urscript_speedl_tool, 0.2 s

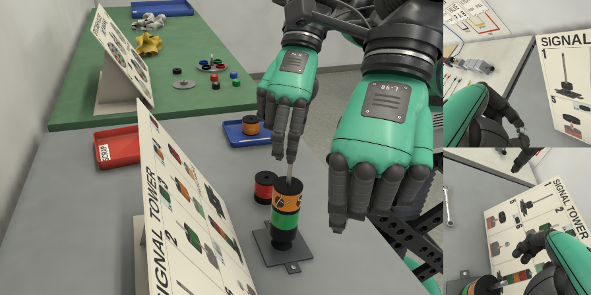R 108 287 484, 0 100 1, -41 1 -91, 67, tips 15 5 125, 24 88 126, 6 87 125, -9 40 66, -22 39 59. L 118 246 270, -1 100 0, 43 1 90, 1, tips 15 -36 124, 16 -59 125, 6 -45 63, -10 -43 56, -22 -42 51. Base. Camera 518, 0 53 85, 100 1 0

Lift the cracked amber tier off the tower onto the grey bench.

speedl(in_tool([0.001, 0.000, 0.142, 0.00, 0.00, 0.00]), a=5) # right
rq_move(95) # right
set_thumb([0.001, 0.011, 0.000]) # right
set_index([0.000, -0.018, 0.000]) # right
set_middle([0.000, -0.007, 0.000]) # right
set_ring([0.000, 0.000, 0.000]) # right
set_little([0.000, 0.000, 0.000]) # right
speedl(in_tool([0.000, 0.000, 0.000, 0.00, 0.00, 0.00]), a=5) # left
rq_move(255) # left
set_thumb([0.000, 0.000, 0.000]) # left
set_index([0.000, 0.000, 0.000]) # left
set_middle([0.000, 0.000, 0.000]) # left
set_ring([0.000, 0.000, 0.000]) # left
set_little([0.000, 0.000, 0.000]) # left
set_base([0.000, 0.000, 0.00])
